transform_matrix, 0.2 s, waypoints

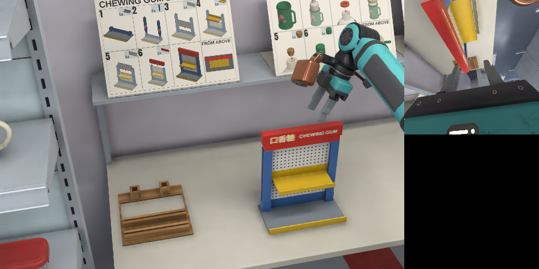R 538 321 384, -17 41 -89, -92 -39 -1, 55. Camera -787 335 1168, 81 20 -55, 21 -98 -4
matrix: 0.352 -0.921 -0.169 0.538 -0.823 -0.390 0.413 0.321 -0.447 -0.007 -0.895 0.384; gripper: 0.055

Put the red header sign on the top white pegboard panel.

matrix: 0.351 -0.920 -0.171 0.505 -0.824 -0.391 0.411 0.288 -0.445 -0.003 -0.895 0.401
